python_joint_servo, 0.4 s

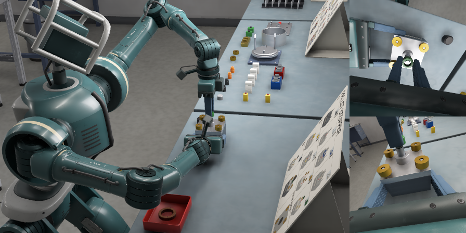R joints 84 11 -102 93 -37 10 -63, 398 218 27, -4 95 -30, 100 5 0, 84. L joints -35 130 45 114 121 -80 50, 396 248 106, 0 0 -100, -5 100 0, 23. Torso joints 279. Base. Camera 798 -1342 943, -28 84 -46, 96 28 -7
right.servo_j([1.468, 0.191, -1.781, 1.631, -0.638, 0.169, -1.091])
right.gripper.move(0.084)
left.servo_j([-0.615, 2.277, 0.786, 1.985, 2.104, -1.388, 0.878])
left.gripper.move(0.023)
torso.move(0.279)
base.move(0.000, 0.000, 0.000)

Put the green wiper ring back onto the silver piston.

right.servo_j([1.460, 0.194, -1.776, 1.633, -0.641, 0.168, -1.098])
right.gripper.move(0.074)
left.servo_j([-0.621, 2.276, 0.780, 1.991, 2.097, -1.378, 0.881])
left.gripper.move(0.000)
